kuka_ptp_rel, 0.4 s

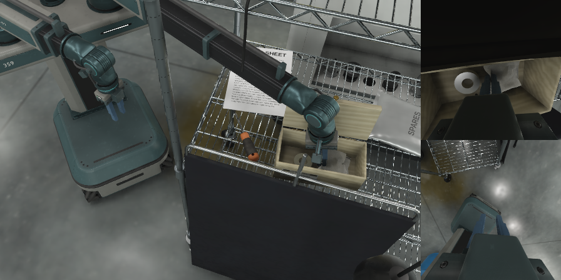R joints -29 18 21 0 -90 0, 431 48 823, -1 0 -100, 50 -87 -1, 24. L joints 21 220 222 -7 -79 122, 868 521 828, 14 18 -97, 60 77 23, 2. Torso joints 572. Camera 1213 4 1812, -48 22 -85, 44 90 -1

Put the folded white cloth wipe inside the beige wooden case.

L: PTP_REL {A1 -1.24, A2 -11.6, A3 -11.6, A4 -3.36, A5 4.22, A6 -0.48}
L: GRIP(0.3)
